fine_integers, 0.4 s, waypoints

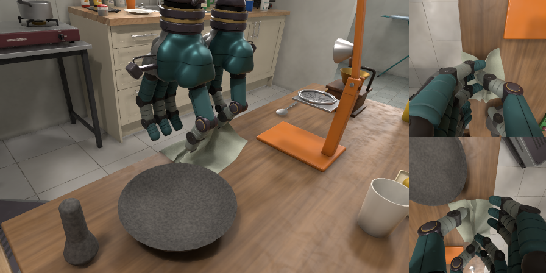R 825 -26 82, -1 3 -100, -73 69 3, 59, tips 0 -45 232, 37 43 234, 0 43 235, -37 43 234. L 925 84 73, -1 1 -100, 70 -71 -2, 0, tips 0 12 230, 37 9 228, 0 -15 236, -37 4 229. Camera 863 -561 399, 4 86 -52, 100 -1 7
82539,-2567,8187,12408,-28850,-456,5942,0,-4516,23198,3685,4269,23448,0,4256,23483,-3685,4276,23443,92454,8427,7332,-28907,-11924,65,0,0,1176,22986,3685,944,22790,0,-1455,23607,-3685,430,22850

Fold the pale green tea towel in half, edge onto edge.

82526,-2569,8158,12408,-28850,-458,6018,0,-4615,23259,3685,4326,23495,0,4297,23489,-3685,4334,23490,92467,8441,7307,-28909,-11925,62,0,0,-1058,21777,3685,1006,22767,0,698,22737,-3685,546,22820
